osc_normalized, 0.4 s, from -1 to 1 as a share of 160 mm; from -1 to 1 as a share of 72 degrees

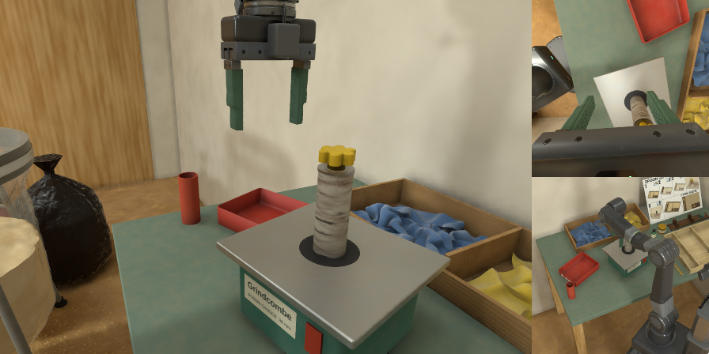R 462 -142 289, 0 1 -100, 90 -44 -1, 80. Camera 84 -404 377, 77 54 -35, 58 -82 1

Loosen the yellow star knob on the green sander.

[0.010, -0.215, 0.019, -0.001, -0.003, -0.227, -0.45]
